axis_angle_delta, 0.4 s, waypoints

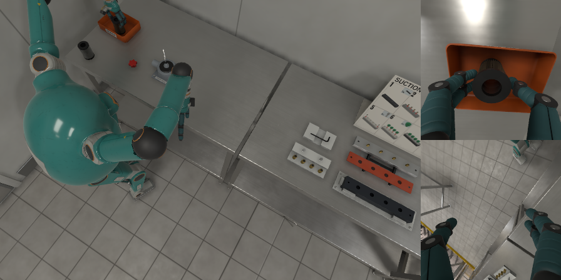R 331 -325 1149, -29 -30 -91, 62 67 -41, 122, tips 0 -70 145, 12 69 146, -12 69 146. L 487 501 973, -1 0 -100, -32 95 0, 51, tips 0 37 145, 12 -31 147, -12 -31 146. Base. Camera 98 -716 2088, 27 27 -92, 76 -64 4

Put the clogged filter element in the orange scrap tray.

right position: 0.0 0.0 0.0; rotation: 0.18 -0.17 0.97 0.5; gripper: 12.3; thumb: 0.0 0.0 0.0; index: 0.0 -0.1 0.0; middle: 0.0 -0.1 0.1
left position: -1.4 -0.3 3.8; rotation: 0.74 -0.67 0.08 0.4; gripper: 8.2; thumb: 0.0 1.7 0.0; index: 0.0 -1.9 0.0; middle: 0.0 -1.9 0.0
base: 0.0 0.0 0.0
